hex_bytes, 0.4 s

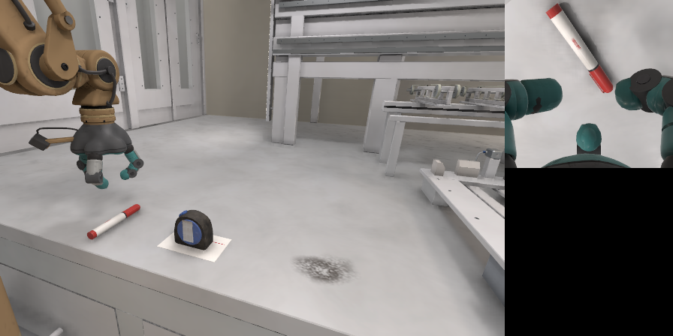R -304 200 505, 0 100 0, -18 0 98, 46, tips 0 -33 110, 29 17 110, -29 17 109. Camera 307, 1 32 95, 100 -3 0

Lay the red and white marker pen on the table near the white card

834822746800800800A78800800800800800800800800800
